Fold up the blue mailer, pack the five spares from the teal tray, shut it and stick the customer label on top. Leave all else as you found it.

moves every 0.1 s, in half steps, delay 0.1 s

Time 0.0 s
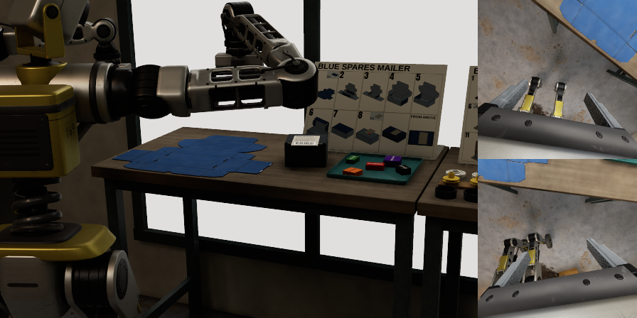C516 R498578640500600500600500491110e527555582 L412587677500600500600500491110e341538666

hold
R500494500e500494500 L500494500
R500480500e500480500 L500480500e500480500
R500466500e500466500 L500466500e500466500
R500462500e501460498 L500462500e500462500
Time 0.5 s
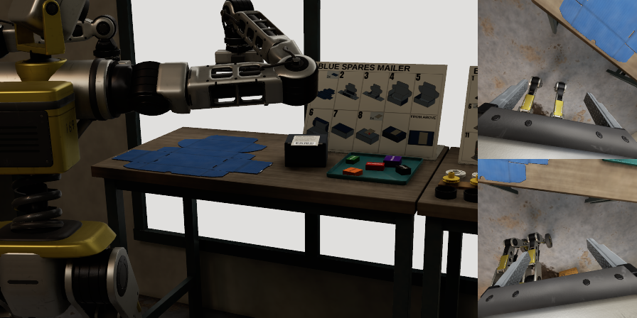C516 R498575640500600500600500491110e527553582 L412584677500600500600500491110e341536666

R500470500e501466498 L500470500e500468500
R500484500e500482500 L500484500
R500496500 L500496500
hold
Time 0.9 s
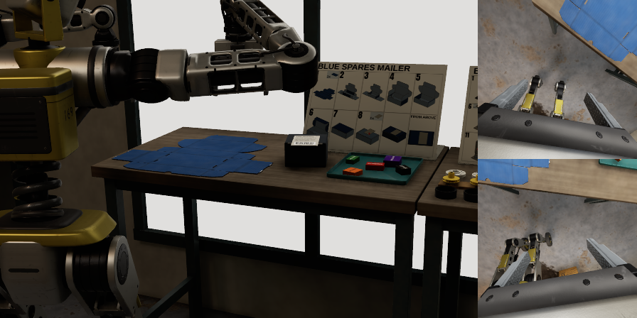C516 R498570640500600500600500491110e527547582 L412579677500600500600500491110e341529666

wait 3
L499500502500502500500
L499500502500506500500
L497502503500512500500
L496502505500518500500
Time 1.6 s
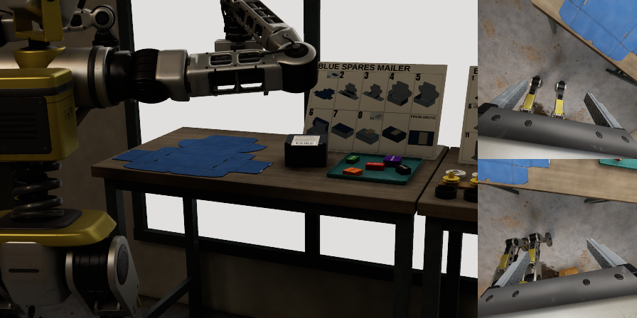C516 R498570640500600500600500491110e527547582 L412579677500600500599500489110e341530666

L496502507501522498500
L495502509502526499500
L493504510502530501500e492500500
L490504512502536501500e492498500
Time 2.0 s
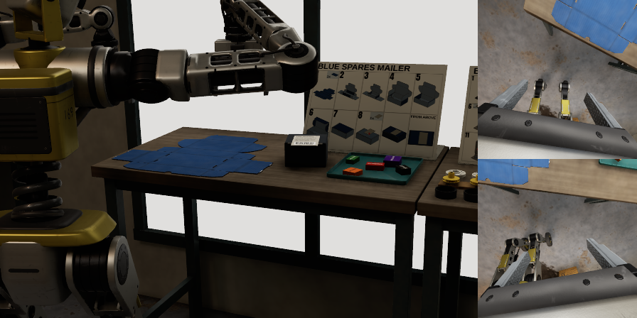C516 R498570640500600500600500491110e527547582 L411579678501600501596499474110e340531667

L490504514502540499500e492498500
L489504515502544499500
L488504517502548501500
L487506517504552501500
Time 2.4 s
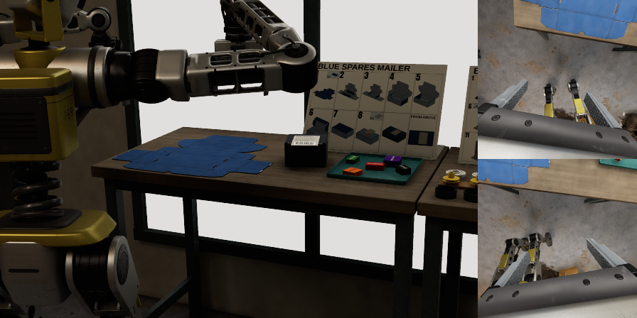C516 R498570640500600500600500491110e527547582 L409580681502600502585500447110e338531667

L487506517504554501500e485504500
L486506519504558501500e490498499
L483506520504560501500e485504500
L483506520504562501500e485506500
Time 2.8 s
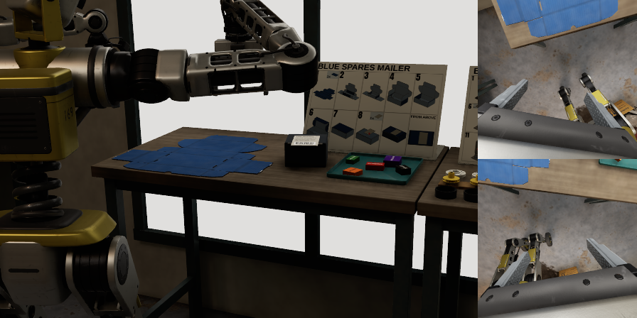C516 R498570640500600500600500491110e527547582 L406581685502600504557502418110e335532667

L484508518503564503500e485506500
L482508519505566504500e485506500
L482508519505566504500e484506499
L482508519505566504500e484508499
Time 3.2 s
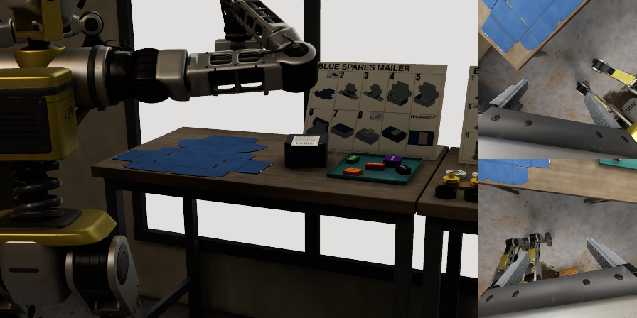C516 R498570640500600500600500491110e527546582 L403583689502600506514505401110e332534667

L481508521505566504500e484508499
L480508519505566506500e484504497
L480508519505566506500
L480508519505566506500
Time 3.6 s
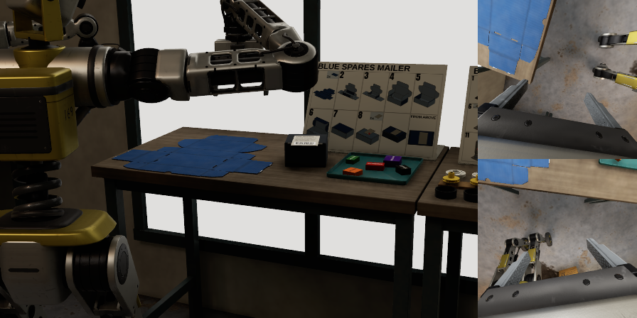C516 R498570640500600500600500491110e527547582 L399585693503600508465508407110e329535666

L480508519506564506500
L480508517506560508500
L481506515504558507500e488502498
L481508513502556507500e487498496
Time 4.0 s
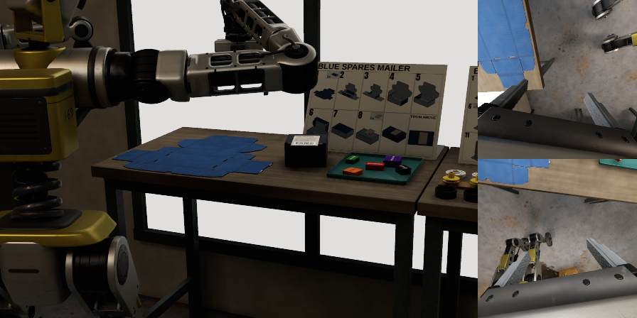C516 R498570640500600500600500491110e527547582 L394586697502599511426509433110e326537666

Re500500500 L483508514505552506500
L483506514505548506500
L484504512502546507500
L486506510502542507500
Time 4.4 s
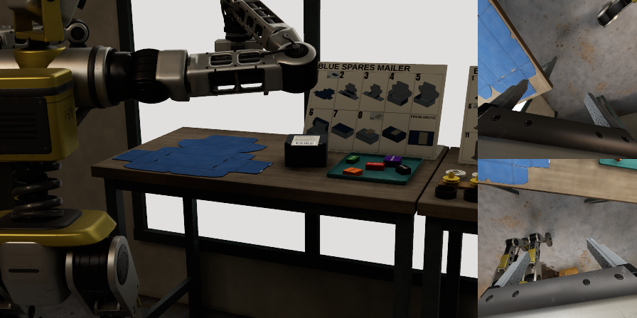C516 R498570640500600500600500491110e527547582 L391588700502599512406506466110e323537666

L489506509503536505500
L489506507503532505500
L489504507501528504500
L490502505501522502500
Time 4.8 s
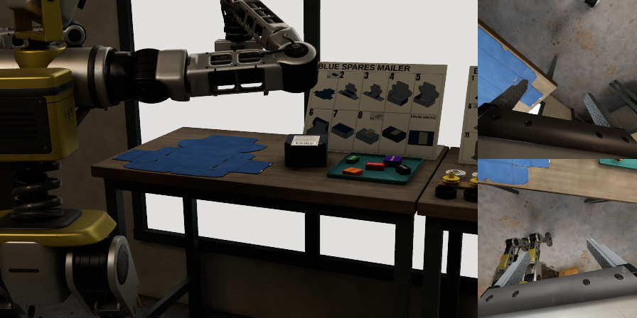C516 R498570640500600500600500491110e527547582 L388589702501599513400502494110e321538665

L493502504501518502500
L497502503501512502500
L499502502499508502500
L500500500500504500500
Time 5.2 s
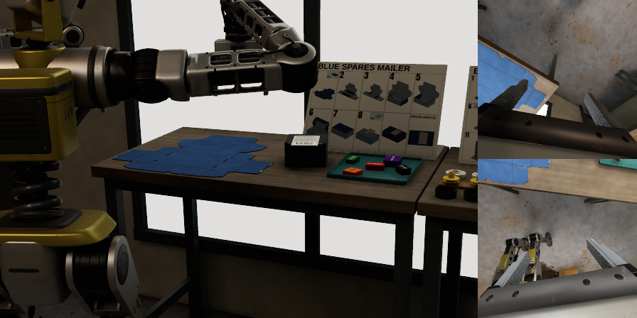C516 R498570640500600500600500491110e527547582 L386590703501599514400500508110e320539665

hold
hold
hold
hold
R496502501501502502500
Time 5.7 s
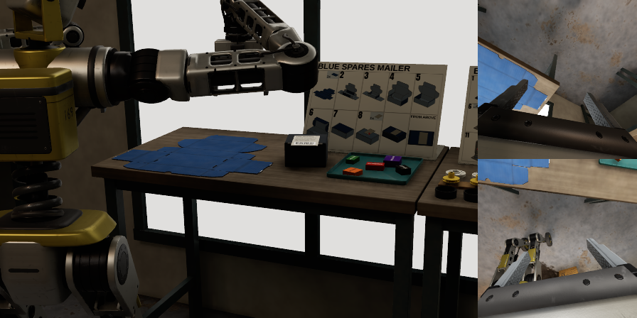C516 R498570640500600500600500491110e527547582 L386590703501599514400500510110e320539665

R488502505500504506500
R477504508501506511500
R465506510504508516500
R455506509504512522500
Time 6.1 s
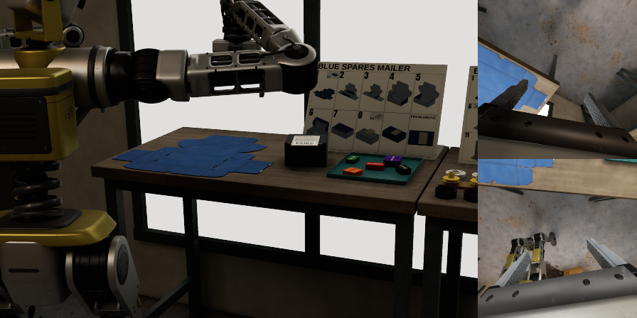C516 R495571641494600501599506488110e527547583 L386590703501599514400500509110e320539665

R447504511502518528500
R435502514498522533500
R424498517496524541500
R416490516494528546500
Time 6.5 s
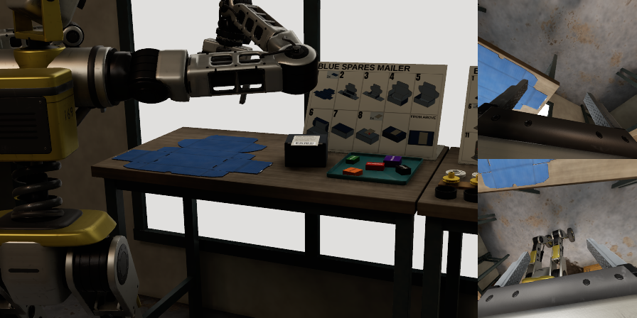C516 R482572644473596504593527474110e527548583 L386590703501599514400500509110e320539665

R410482514489534551500
R404472513481540555500
R401460516475544561500e500500500
R402448518466546565500e500498500
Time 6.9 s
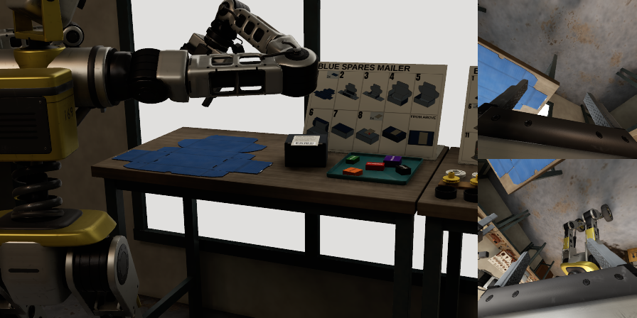C516 R463567647441580506567553448110e527549584 L386590703501599514400500509110e320539665

R410436521456548568500e501502502
R419426528446550574500e499498502 Le501500498
R431418535435550576500e499500502 Le501502498
R447412544426550578500e501500504
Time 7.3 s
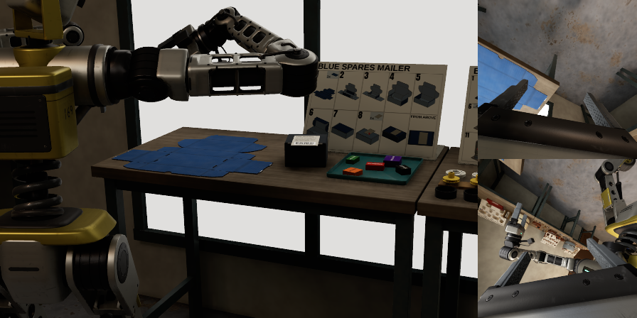C516 R444553651411545511514549414110e527550585 L386590703501599514400500509110e320539665

R464414556415550579500e500502506 Le501500498
R484422568406548582500e500502506
R501436580399546584500e500502506 Le501500498
R519458589395544585500e502502507
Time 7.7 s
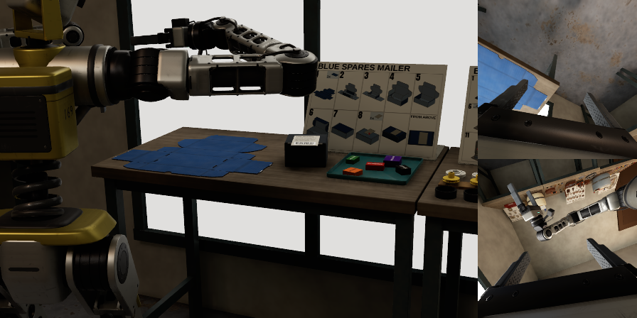C516 R438536664405502530470481407110e527550587 L386590703501599514400500509110e320539665

R534480594392542586500e501502511
R542504596390540586500e500502513
R537528593393536583500e499504523 Le501498498
R521544584402532575500
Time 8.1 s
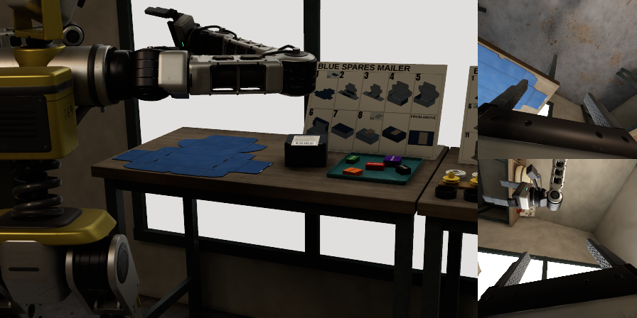C516 R444534683424485564486408462110e527551589 L386590703501599514400500509110e320538665

R493554571410526563500
R460560555419520547500
R433566536426514530500
R418572515430510518500
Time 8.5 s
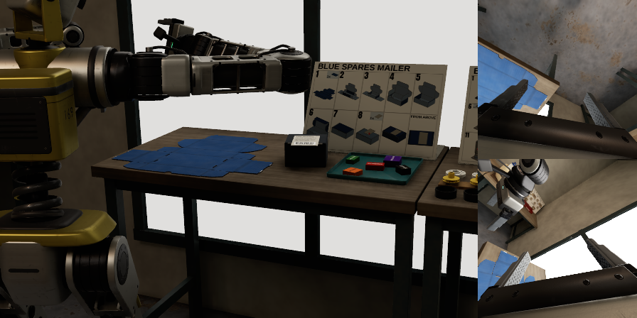C516 R440546697440504580525406524110e525552601 L386590703501599514400500509110e320538665

R414578495431508506500
R419582478435506495500e460474584 Le498500499
R429584460438504485500e458462575
R441582447442504478500e454460570
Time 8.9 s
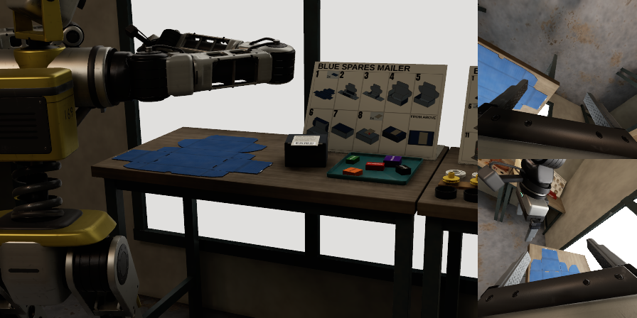C516 R423562695444541572530429564110e518549620 L386590703501599514400500509110e320538665

R457578437445504473500e452464563
R472570433454504467500e454466555
R487562431459504464500e452464548
R499554435463504464500e454464540
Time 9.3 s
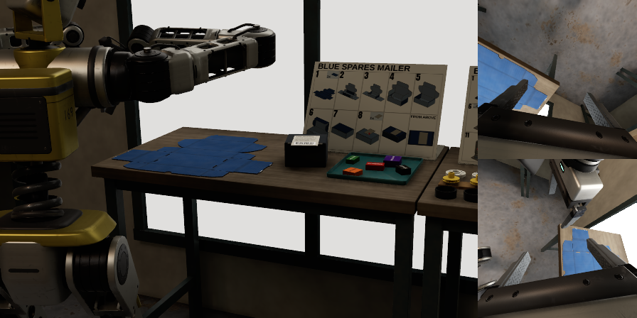C516 R414578681458575552520452586110e508542633 L386590703501599514400500509110e320538665

R508544438469504464500e454466534
R515534444476504463500e458468529
R519524451481504467500e461472524
R521518458484504470500e467476519
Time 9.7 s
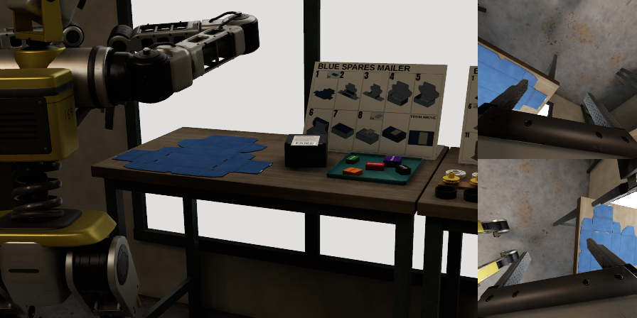C516 R417587669482592535513467594110e499534641 L386590703501599514400500509110e320538665

R519512466487502475500e473480515
R516508474490502478500e476482511
R514504481492502485500
R507502490497500491500
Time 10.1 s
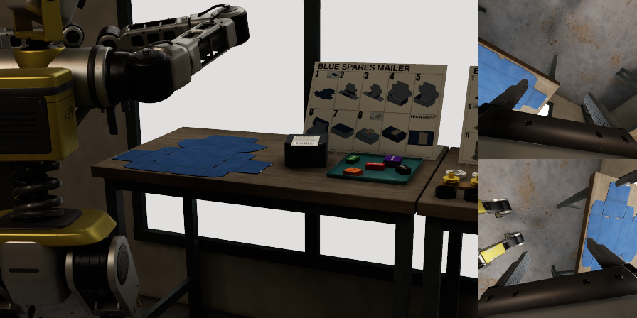C516 R420590662500596527509473596110e493530644 L386590703501599514400500509110e320538665

R504502495499500496500
hold
R500500500
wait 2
B500500507
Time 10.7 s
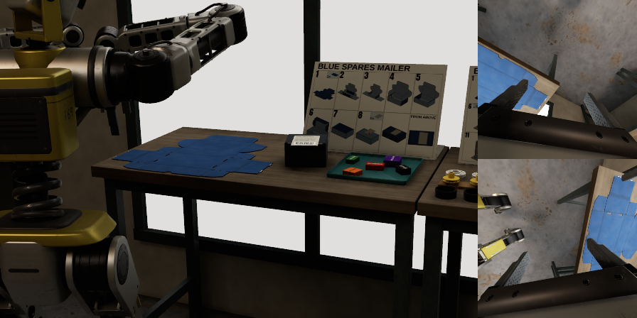C516 R421590661502597526509474596110e492529645 L386590703501599514400500509110e320538665

B500500523
L498500501 B500500540
R498500501 L496500501500498500500 B500500549
B500500546
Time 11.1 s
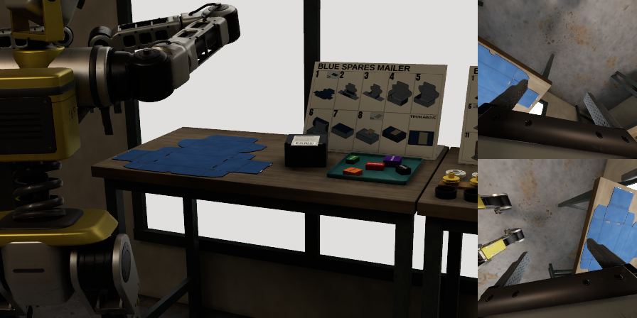C516 R414590663500597526501474597110e487529650 L376590702500599514400500501110e315538660

B500500532
B502500513
R502500499 L504500501 B509500501
B522500498
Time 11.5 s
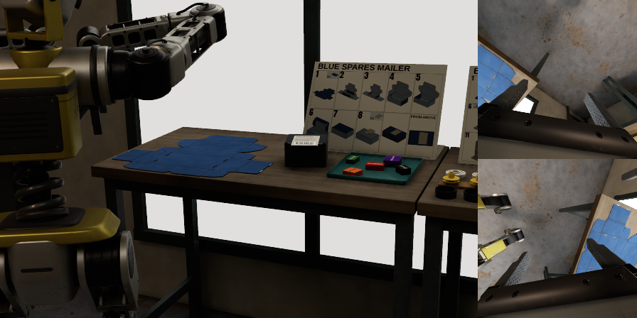C516 R407590664498596526493474596110e480529659 L366589700499599514400500493110e307538652

B537500499
B549500500
B558500501
B562500501
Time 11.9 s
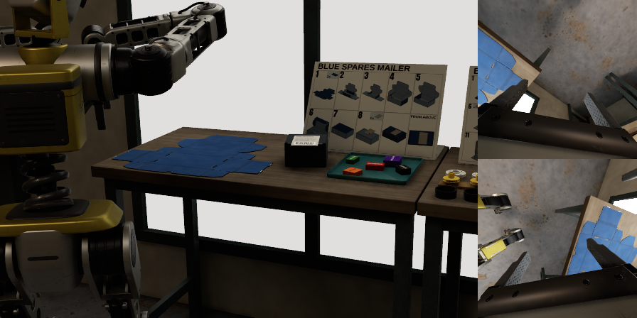C516 R407590681498596526494474596110e479529673 L366590717499599514400500493110e307538666

B562500501
B559500500
B553500500
B543500500
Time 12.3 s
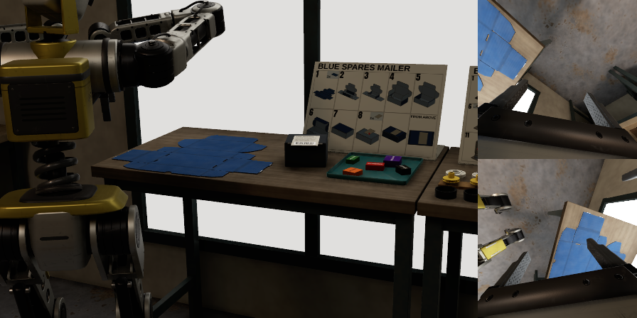C516 R405590707498597526494474596110e477529699 L364590743499599514400500493110e305538692

B530500501
L499498496 B516500501
B505500497
B499500486
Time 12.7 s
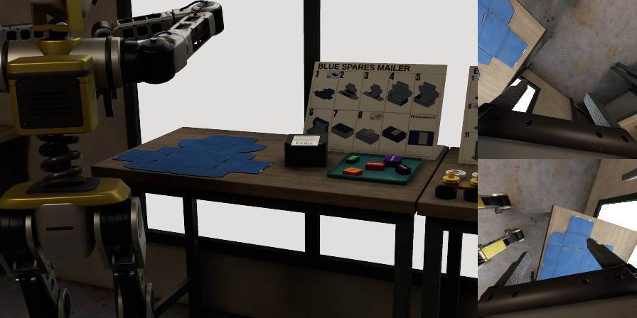C516 R404590719498597526493474596110e476529713 L363590755499599513400500493110e304538706

B499500471
R502500501 L504500501500502500500 B500500456
B501500444
R502500501 B500500435
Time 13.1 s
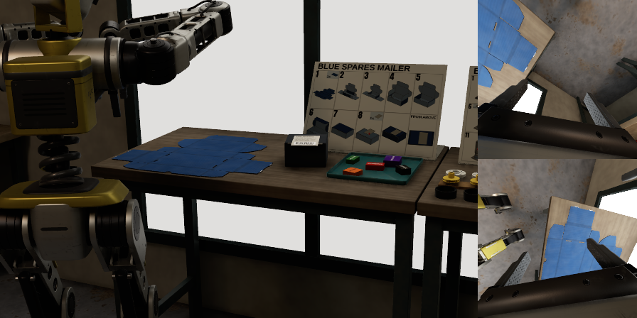C516 R413590716501597526503474596110e482529706 L375590756501599514400500503110e310538713

B500500430
B500500427
L502500501 B501500428
B500500432
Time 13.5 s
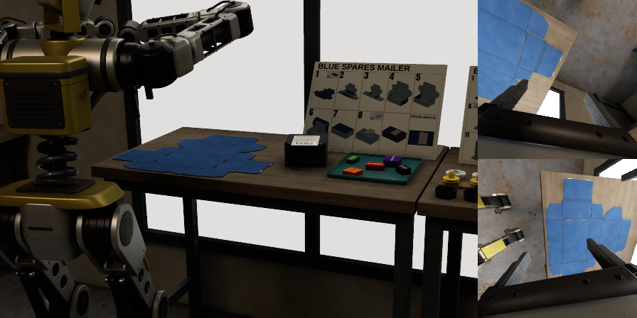C516 R430590710506597525523474594110e496529686 L402590757503599513403500524110e328538728

L500500500 B500500440
B500500451
B500500464
L498500501 B500500479
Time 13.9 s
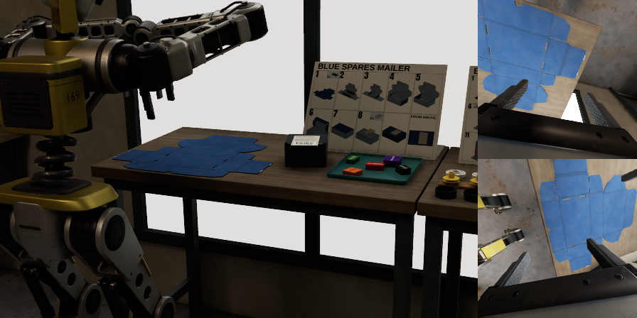C516 R443590703510597524538474589110e504529667 L423590754505599513408500540110e347538738

hold
R498500501 L496500501
hold
hold
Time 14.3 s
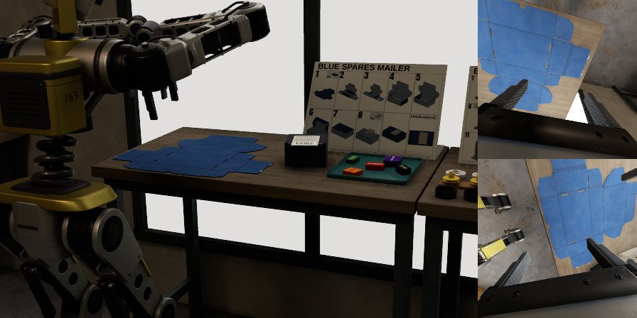C516 R444590702511597524540474588110e505529663 L425590753506599512409500542110e350538739

hold
R496512501502500499460 L521534500502500499490
R491524502507500498460 L542566498505500497500
R491530502507500496460 L551584497505500497500
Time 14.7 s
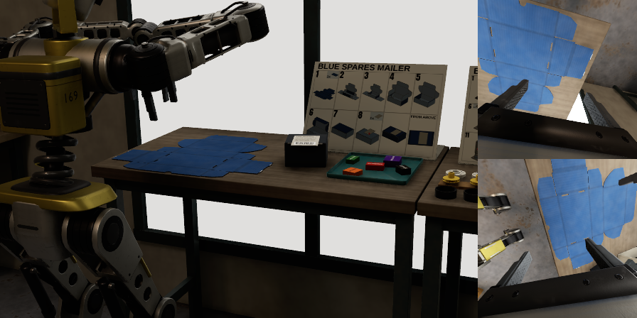C516 R444591702512596525540472587089e505529664 L428594753506599514409500542100e351539740

R491526502509500497476 L549582496507500498500
R490528499509500497500 L547582497507500498500
R492528500507500496500 L547580497507500496500e545536491
R491528502507500496500 L549578498507500496500e550536488
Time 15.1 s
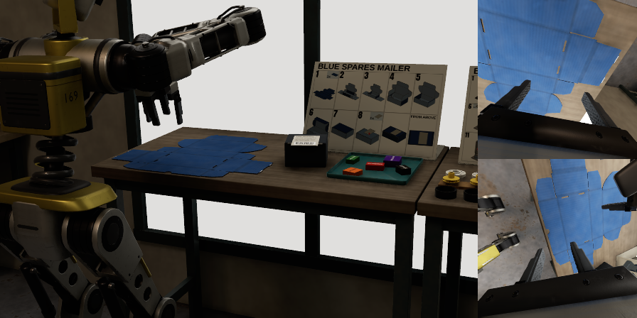C516 R442598702514594531539466585050e503532667 L438612753508598518409499542100e361548739

R491528502507500496500 L549576498507500496500e546540485
R492530500507500496500 L549576498506500495500e549542482
R492530500509500497500 L544574499505500497500
R492528500509500497500 L527564500
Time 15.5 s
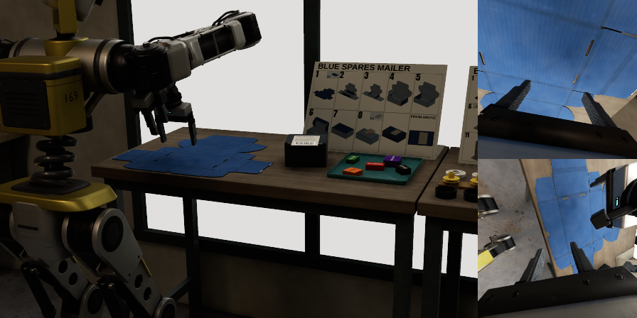C516 R440604702517592537538460583050e500535671 L449629752510597522409500542100e372557736

R494528500507500496500 L510550501502500499500
R491528502507500496500 L501530502
R489528501507500496500 L496512501
R491528502507500496500 L473512500
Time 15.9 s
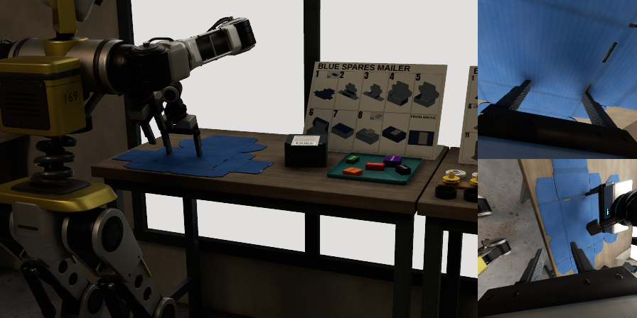C516 R438610702520588542537453580050e497539675 L451636752511597524409500542099e377563733

R491528502507500496500 L448512499
R491528502509500497500 L430510496
R491526502509500497500 L430510496
R494526500507500496500 L433510494
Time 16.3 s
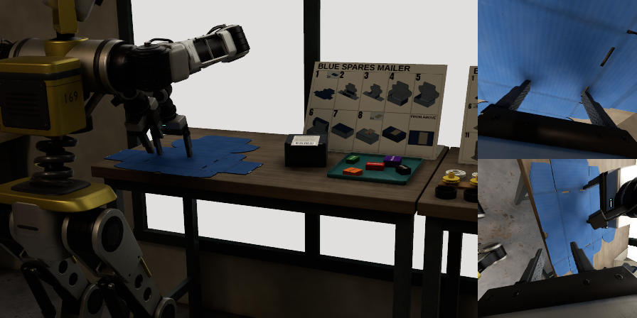C516 R436616703522585548536447577050e492543679 L442636752512596524409500542099e369562736

R492528500507500496500e476518518 L433510494
R491528502507500496500 L432510496
R490528499507500498500 L439510496
R490528499507500496500 L459510496
